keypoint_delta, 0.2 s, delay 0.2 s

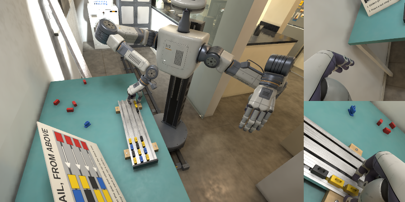R -65 623 694, 0 100 0, -96 0 -28, 17, tips 15 26 124, 15 72 125, 6 44 69, -10 41 62, -22 41 56. L 405 422 413, 0 100 0, 54 0 84, 96, tips 15 12 123, 21 -106 124, 4 -106 125, -13 -107 122, -28 -104 102. Base. Camera 663, 4 66 75, 100 -7 0

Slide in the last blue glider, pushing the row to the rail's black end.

R485475489497501498505501503t500500500i500496501m500500505r500500503l501498504 L500500500 B500500500
